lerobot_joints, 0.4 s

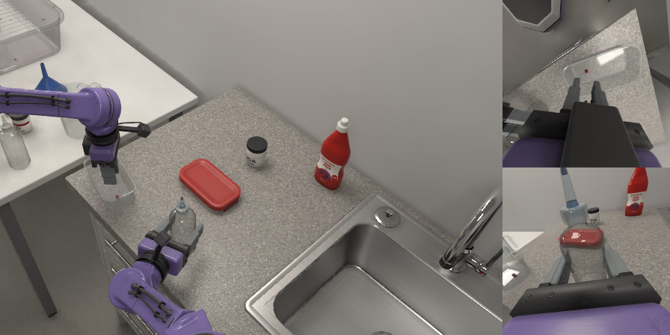R joints 99 25 51 111 -35 74 105, 582 -4 75, 91 37 -17, 38 -93 0, 60. L joints 92 48 91 95 -52 -112 -138, 535 213 97, 0 0 -100, 67 74 0, 24. Torso joints 780. Camera 175 -523 975, 52 44 -73, 71 -70 8
{"right_j1.pos": 98.5, "right_j2.pos": 25.2, "right_j3.pos": 50.9, "right_j4.pos": 111.5, "right_j5.pos": -34.6, "right_j6.pos": 73.9, "right_j7.pos": 104.6, "right_grip.pos": 64, "left_j1.pos": 91.8, "left_j2.pos": 47.6, "left_j3.pos": 90.7, "left_j4.pos": 95.2, "left_j5.pos": -52.2, "left_j6.pos": -111.9, "left_j7.pos": -138.0, "left_grip.pos": 26, "t1.pos": 780.4}

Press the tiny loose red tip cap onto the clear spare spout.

{"right_j1.pos": 98.5, "right_j2.pos": 25.2, "right_j3.pos": 50.9, "right_j4.pos": 111.4, "right_j5.pos": -34.6, "right_j6.pos": 73.9, "right_j7.pos": 104.6, "right_grip.pos": 53, "left_j1.pos": 90.5, "left_j2.pos": 47.8, "left_j3.pos": 90.8, "left_j4.pos": 95.3, "left_j5.pos": -53.7, "left_j6.pos": -110.8, "left_j7.pos": -138.6, "left_grip.pos": 26, "t1.pos": 780.5}
